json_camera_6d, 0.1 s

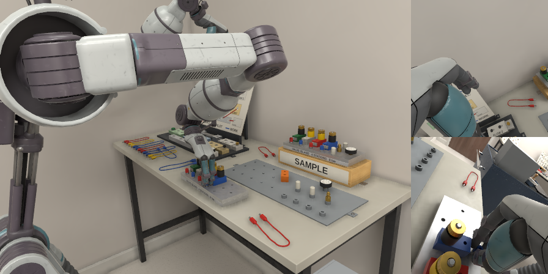R 2 155 1117, 5 98 21, 29 19 -94, 1, tips 21 48 153, 34 69 155, 9 68 154. L 53 -348 1306, 7 95 29, -78 23 -57, 119, tips 22 14 152, 30 -130 154, 6 -130 154. Camera 1372, -7 -96 -29
{"right": {"position": [0.002, 0.155, 1.117], "rotation": [0.955, -0.104, 0.277, 0.292, 0.188, -0.938], "gripper": 0.001, "thumb": [0.021, 0.048, 0.153], "index": [0.034, 0.069, 0.155], "middle": [0.009, 0.068, 0.154]}, "left": {"position": [0.053, -0.348, 1.306], "rotation": [0.616, 0.185, -0.766, -0.785, 0.232, -0.575], "gripper": 0.119, "thumb": [0.022, 0.014, 0.152], "index": [0.030, -0.130, 0.154], "middle": [0.006, -0.130, 0.154]}}

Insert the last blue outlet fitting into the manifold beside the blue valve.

{"right": {"position": [0.003, 0.154, 1.118], "rotation": [0.955, -0.105, 0.276, 0.292, 0.189, -0.937], "gripper": 0.000, "thumb": [0.021, 0.047, 0.153], "index": [0.034, 0.070, 0.155], "middle": [0.009, 0.069, 0.154]}, "left": {"position": [0.053, -0.348, 1.306], "rotation": [0.616, 0.185, -0.766, -0.785, 0.232, -0.575], "gripper": 0.119, "thumb": [0.022, 0.014, 0.152], "index": [0.030, -0.130, 0.154], "middle": [0.006, -0.130, 0.154]}}
